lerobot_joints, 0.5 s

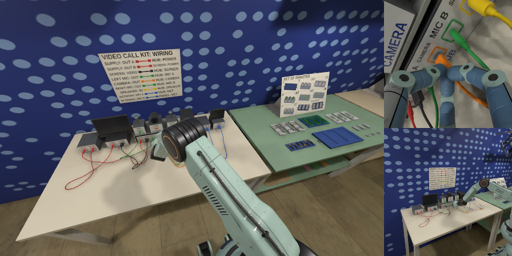R joints -27 56 86 44 -34 151, 678 272 41, 84 4 -54, -54 -4 -84, 1, tips 0 -10 147, 7 4 142, -7 3 143. Torso joints 277. Base. Head -14 44. Camera 52 190 731, 70 -17 -69, -24 -97 0
{"j1.pos": -27.3, "j2.pos": 56.5, "j3.pos": 86.3, "j4.pos": 43.8, "j5.pos": -33.6, "j6.pos": 151.3, "grip.pos": 1, "thumb_x.pos": 0.0, "thumb_y.pos": -10.0, "thumb_z.pos": 146.6, "index_x.pos": 7.0, "index_y.pos": 3.7, "index_z.pos": 142.2, "middle_x.pos": -7.5, "middle_y.pos": 3.3, "middle_z.pos": 143.1, "t1.pos": 276.7, "forward.pos": 0.0, "left.pos": 0.0, "turn_left.pos": 0.0, "pan.pos": -14.0, "tilt.pos": 43.9}

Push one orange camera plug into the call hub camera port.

{"j1.pos": -27.4, "j2.pos": 60.4, "j3.pos": 85.0, "j4.pos": 36.0, "j5.pos": -43.6, "j6.pos": 158.5, "grip.pos": 0, "thumb_x.pos": 0.0, "thumb_y.pos": -9.6, "thumb_z.pos": 146.6, "index_x.pos": -1.0, "index_y.pos": 0.1, "index_z.pos": 137.0, "middle_x.pos": 0.7, "middle_y.pos": 0.6, "middle_z.pos": 138.7, "t1.pos": 276.8, "forward.pos": 0.0, "left.pos": 0.0, "turn_left.pos": 0.0, "pan.pos": -14.0, "tilt.pos": 44.0}
